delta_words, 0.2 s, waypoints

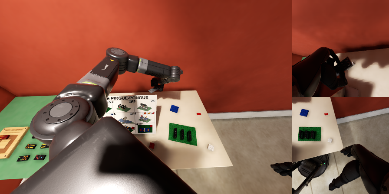R 471 426 -24, -59 77 -25, 46 58 67, 96, tips 15 -12 123, 21 106 124, 4 106 125, -13 107 122, -28 104 102. L 80 541 502, -11 99 -8, 61 0 -79, 16, tips 18 -25 107, 17 -68 108, 7 -46 62, -10 -43 56, -22 -42 51. Base. Head 40 52. Camera 723, 0 79 61, 100 0 0

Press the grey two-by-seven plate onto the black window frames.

R right 0 tipaway 0 L right 57 down 1 near 27 cw 7 close 16t500495497i501506498m500501501r500501500l501500500 B500500500
